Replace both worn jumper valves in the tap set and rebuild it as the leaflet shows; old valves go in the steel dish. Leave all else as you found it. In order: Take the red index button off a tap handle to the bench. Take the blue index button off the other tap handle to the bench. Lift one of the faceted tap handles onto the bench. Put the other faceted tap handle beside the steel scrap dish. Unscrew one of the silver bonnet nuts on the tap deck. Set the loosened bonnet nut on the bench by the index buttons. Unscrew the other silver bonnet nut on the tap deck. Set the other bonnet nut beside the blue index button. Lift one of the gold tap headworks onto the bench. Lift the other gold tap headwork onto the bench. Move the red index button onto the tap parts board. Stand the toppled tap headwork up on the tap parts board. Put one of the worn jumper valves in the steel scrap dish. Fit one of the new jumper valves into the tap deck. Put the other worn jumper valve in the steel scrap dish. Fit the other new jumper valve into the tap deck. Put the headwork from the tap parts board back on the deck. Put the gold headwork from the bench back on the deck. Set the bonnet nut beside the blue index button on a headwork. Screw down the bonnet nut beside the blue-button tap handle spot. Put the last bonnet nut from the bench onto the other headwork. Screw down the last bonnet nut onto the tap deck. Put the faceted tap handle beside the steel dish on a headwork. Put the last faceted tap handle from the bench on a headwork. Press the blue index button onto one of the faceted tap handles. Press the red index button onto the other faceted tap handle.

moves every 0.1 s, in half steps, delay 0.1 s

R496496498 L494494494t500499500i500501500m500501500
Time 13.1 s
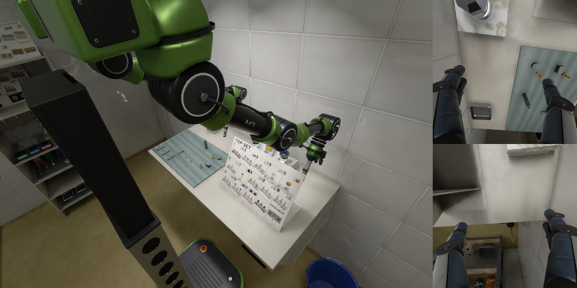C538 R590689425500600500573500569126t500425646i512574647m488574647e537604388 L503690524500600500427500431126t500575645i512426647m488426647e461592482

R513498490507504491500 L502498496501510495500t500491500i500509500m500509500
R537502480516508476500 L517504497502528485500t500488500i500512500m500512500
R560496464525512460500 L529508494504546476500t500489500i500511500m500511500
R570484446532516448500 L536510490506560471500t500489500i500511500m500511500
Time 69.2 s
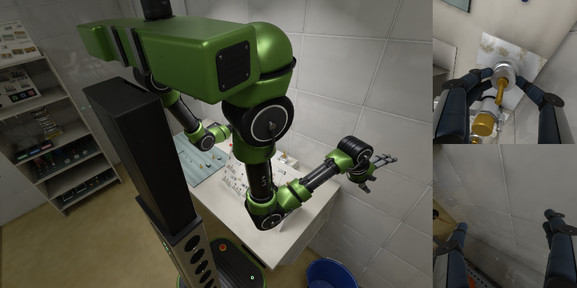C538 R635663387582550527543414529126t500425646i512574647m488574647e522652350 L538711513495600492551509585036t500526646i512472647m488473647e464647448

Lt500485495i500515496m500514496
L497496499500498500500t500485495
L497496499500480500500
L497496499500458500500
L495494499500426500500
L495494499500400500500
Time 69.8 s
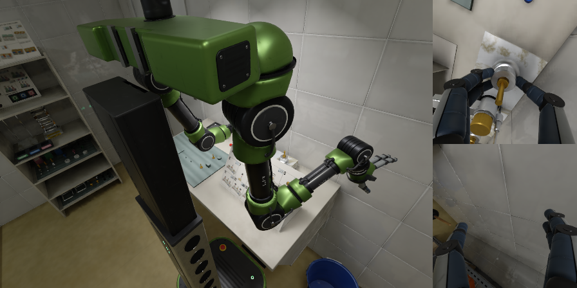C538 R635663387582550527543414529126t500425646i512574647m488574647e522652350 L538711513496600492544509589033t500525645i512474646m488475646e465647448

L495496499500380500500
L495496499500370500500
L495496499500364500500
L496494498501362502500
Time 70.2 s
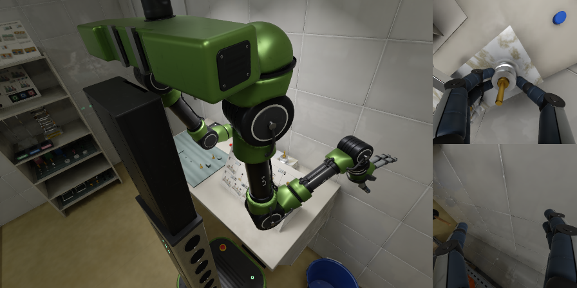C538 R635663387582550527543414529126t500425646i512574647m488574647e521652350 L537711513501600490489510599033t500525645i512475646m488476646e469645450

L496494498501362502500
L495494496501364502500
L495494496499380503500
L496494498499402503500
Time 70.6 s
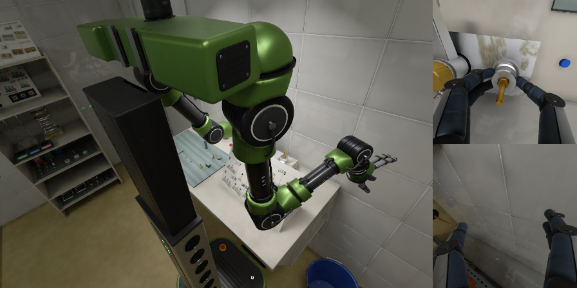C538 R635663387582550527543414529126t500425646i512574647m488574647e521652350 L537711513508600494426509567033t500525645i512475646m488476646e476641454

L496494498498434501500
hold
hold
hold
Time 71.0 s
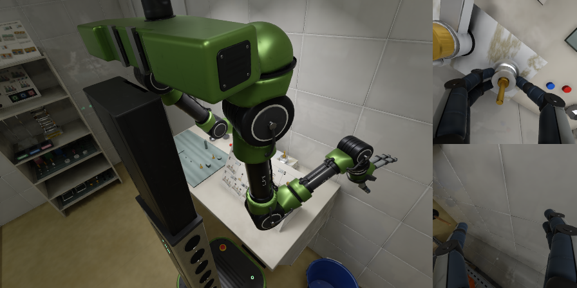C538 R635663387582550527543414529126t500425646i512574647m488574647e521652350 L537711513509600498405509529033t500525645i512475646m488476646e480637458

L499496498
hold
L499496498500500500500
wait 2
L499496498500506500500t500488496i500509498m500509497
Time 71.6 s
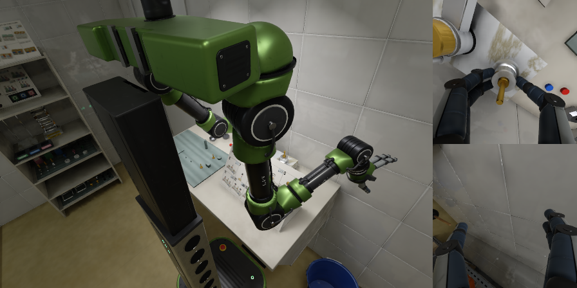C538 R635663387582550527543414529126t500425646i512574647m488574647e521652350 L537711513508600498404509527033t500525645i512475646m488476646e481637459

L499496498500512500500t500496499i500503499m500503499
L499498498500528500500t500501500i500499500m500499500
L497498499499548498500t500502500i500498500m500498500
L498498501501576497500t500503500i500497500m500496500
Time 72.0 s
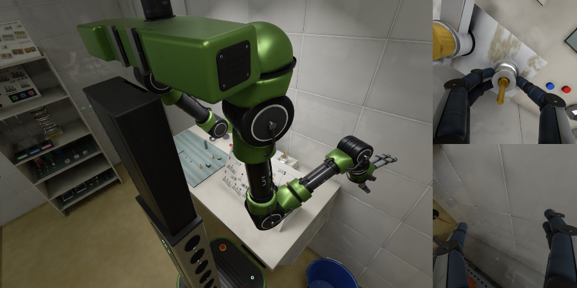C538 R635663387582550527543414529126t500425646i512574647m488574647e521652350 L537711513508600497406509532035t500526645i512474646m488475646e481637458

L498498501502600499500t500503500i500496500m500495500
L498498501502618499500t500505500i500496500m500495500
L498500501503626501500i500497500
L498500501502632499500
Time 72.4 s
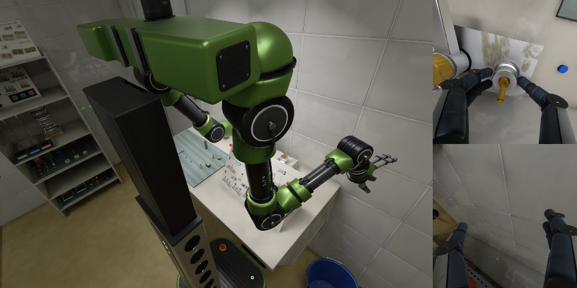C538 R635663387582550527543414529126t500425646i512574647m488574647e521652350 L537711513507600493430510571043t500530645i512471647m488470647e476641454

L500498500502634499500t500501500
L500498500502634499500
L500498500502630499500
L498498501503616498500
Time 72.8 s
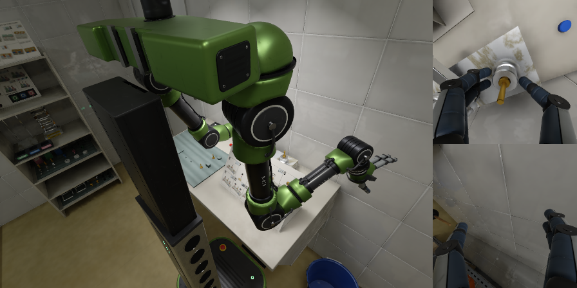C538 R635663387582550527543414529126t500425646i512574647m488574647e522652350 L538711513501599490494510599047t500533645i512469647m488469647e469645450

L499496503503594498500
L499498503503562498500
L498498501
hold
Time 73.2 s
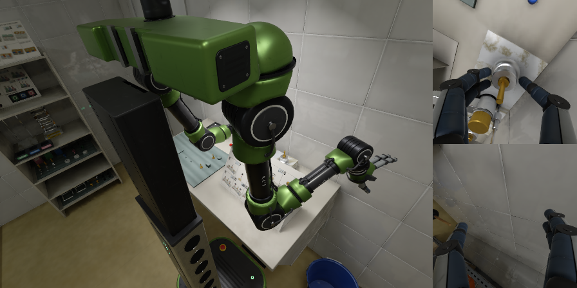C538 R635663387582550527543414529126t500425646i512574647m488574647e522652350 L538711513496600492546509588047t500533645i512469647m488469647e464647448

hold
hold
hold
Lt500496500i500504500m500504500
Li500505500m500505500
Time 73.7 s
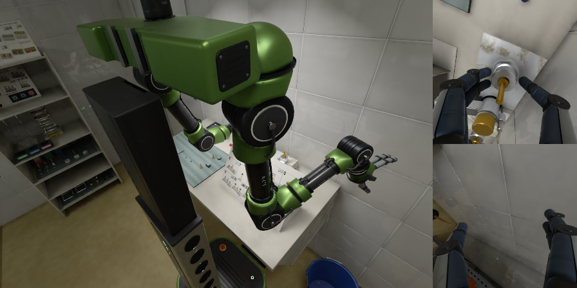C538 R635663387582550527543414529126t500425646i512574647m488574647e522652350 L538711513496600492552509585047t500533645i512469647m488469647e464647448

Lt500496500
Lt500496500i500505500m500505500
Lt500496500i500505500m500505500
Lt500496500i500501500m500501500
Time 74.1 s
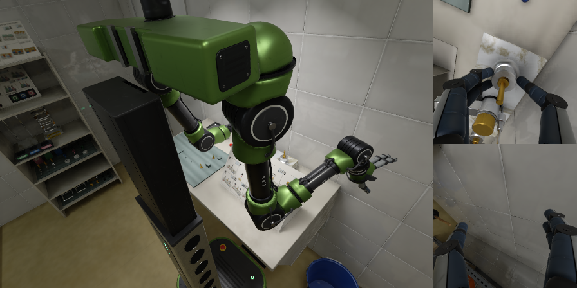C538 R635663387582550527543414529126t500425646i512574647m488574647e522652350 L538711513496600492551509585038t500529645i512473647m488473647e464647448

L500498500500498500500t500498499i500502499m500502499
L498498501500482500500t500492498i500507498m500507498
L497498499500458500500t500486496i500512497m500512497
L497496499500426500500t500485495i500513496m500513496
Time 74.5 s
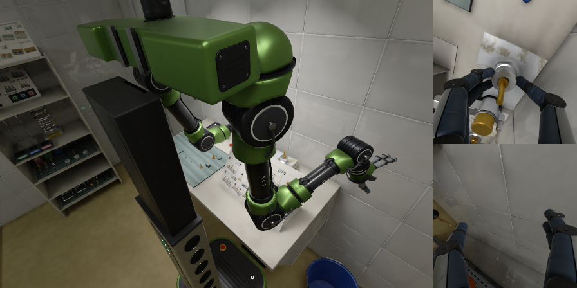C538 R635663387582550527543414529126t500425646i512574647m488574647e522652350 L538711513496600492548509587035t500526645i512475646m488474646e464647448

L497496499500400500500t500485495i500514496m500514496
L497496499500380500500
L496496500501370502500
L495496499501364502500
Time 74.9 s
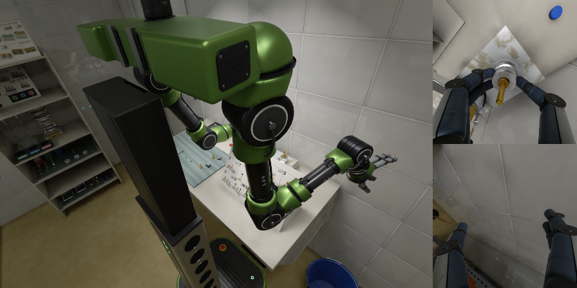C538 R635663387582550527543414529126t500425646i512574647m488574647e522652350 L537711513501600490498510600033t500526645i512476646m488475646e467646449

L496496498501362502500
L496496498501360502500
L496496498501364502500
L496496498499380503500
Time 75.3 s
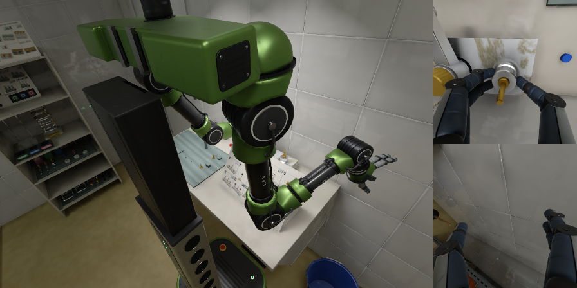C538 R635663387582550527543414529126t500425646i512574647m488574647e522652350 L537711513507600493432510573033t500526645i512476646m488476646e474642453

L496496498499402503500
L497496499499434503500
L497496499
hold
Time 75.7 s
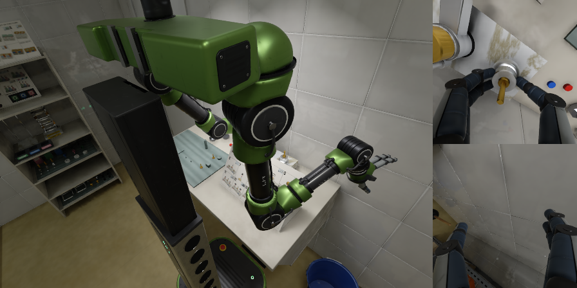C538 R635663387582550527543414529126t500425646i512574647m488574647e521652350 L537711513508600498405508531033t500526645i512476646m488476646e480638458

hold
hold
hold
L497498499499504498500t500488497i500509498m500509498
L497498499499512498500t500496499i500503499m500503499
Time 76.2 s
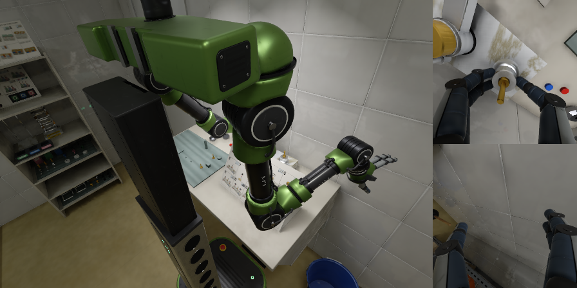C538 R635663387582550527543414529126t500425646i512574647m488574647e521652350 L537711513508600498404508528033t500526645i512476646m488476646e481637458

L498498501499530498500t500501500i500499500m500499500
L498498501500548500500t500502500i500498500m500498500
L500498500500576500500t500503500i500497500m500497500
L500500500500600500500t500504500i500497500m500496500
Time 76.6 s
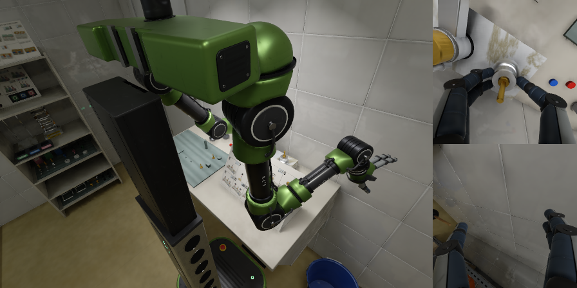C538 R635663387582550527543414529126t500425646i512574647m488574647e521652350 L537710513508600496410509543037t500528645i512473647m488473646e480638458

L500500500502618499500i500497500
L498500501502628499500i500497500
L498498501502632499500m500498500
L498498501502632499500i500498500
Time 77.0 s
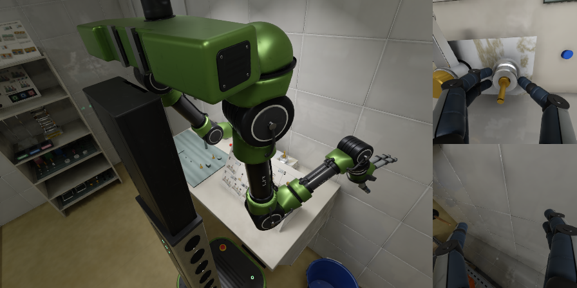C538 R635663387582550527543414529126t500425646i512574647m488574647e521652350 L538711513505600491451510587044t500531645i512470647m488470646e474642453

L498498501502634499500t500501501
L498498501503630498500
L500498500503616498500
L501496502503594498500
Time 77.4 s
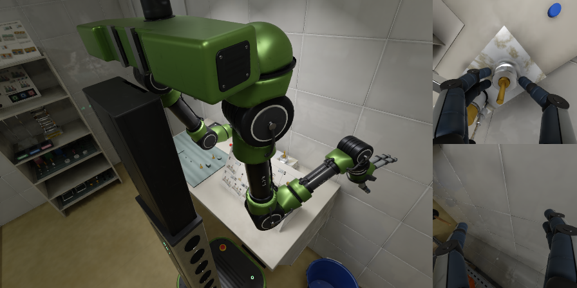C538 R635663387582550527543414529126t500425646i512574647m488574647e522652350 L538711513498599490520510598046t500532646i512469647m488469646e467645449

L499498503503562498500
L498498501502534499500
hold
hold
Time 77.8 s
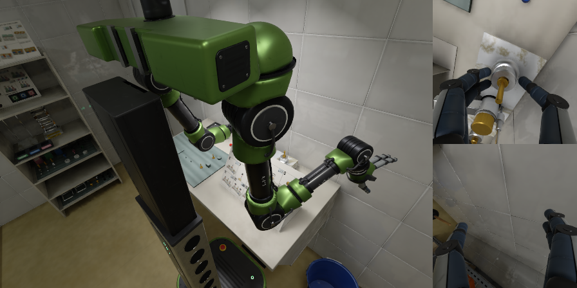C538 R635663387582550527543414529126t500425646i512574647m488574647e522652350 L538711513495600492551509586046t500532646i512469647m488469646e464647448

hold
hold
Lt500495500i500504500m500504500
Li500505500m500505500
Lt500494500i500505500
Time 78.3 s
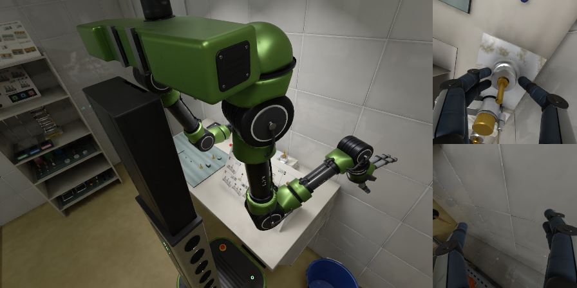C538 R635663387582550527543414529126t500425646i512574647m488574647e522652350 L538710513495600492552509585043t500530646i512470647m488470646e464647448

Lt500494500i500505500m500505500
Lt500494500i500501500m500505500
Lt500496498i500503499m500502499
Lt500490497i500508498m500507498
Lt500486495i500512497m500511497
L497498499500496500500t500489497i500509498m500509498
L497496499500480500500t500489497i500510498m500509498
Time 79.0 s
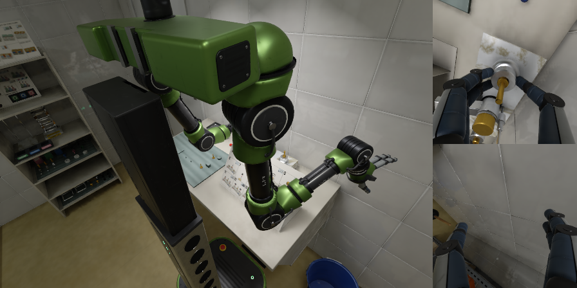C538 R635663387582550527543414529126t500425646i512574647m488574647e522652350 L538711513495600492552509585034t500525645i512474647m488474646e464647448

L496496498500456500500
L496496498500426500500
L496496498500398500500
L495496499500380500500t500487496
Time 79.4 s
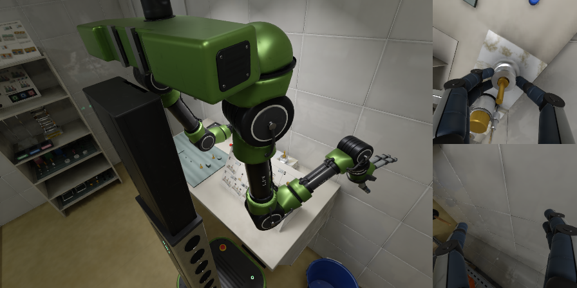C538 R635663387582550527543414529126t500425646i512574647m488574647e522652350 L538711513497600491536509593034t500526645i512474647m488475646e465647448

L495496499501368502500t500485495i500510497m500509497
L495496499501364502500t500483495i500511497m500511497
L496496498501362502500t500483494i500512496
L495496496501362502500
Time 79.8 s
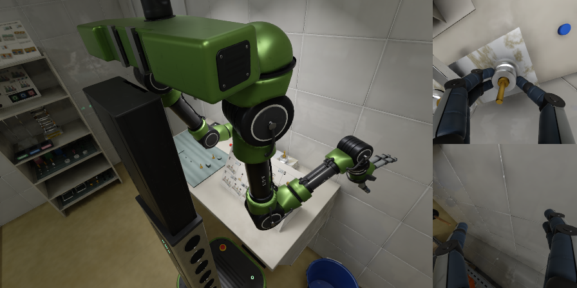C538 R635663387582550527543414529126t500425646i512574647m488574647e521652350 L537710513503600491471510595034t500526645i512475647m488475646e471644451

L495496496501364502500
L495496496501380502500
L496496498499402503500
L498496497499434503500
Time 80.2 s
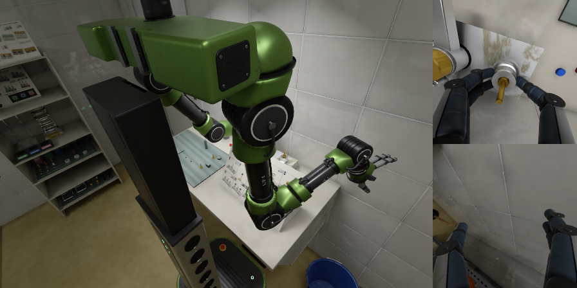C538 R635663387582550527543414529126t500425646i512574647m488574647e521652350 L537711513508600496416509553033t500525645i512475646m488475646e478639456

hold
Lt500489497i500509498m500508498
Lt500487497i500510498m500509498
Lt500489497i500509498m500508498
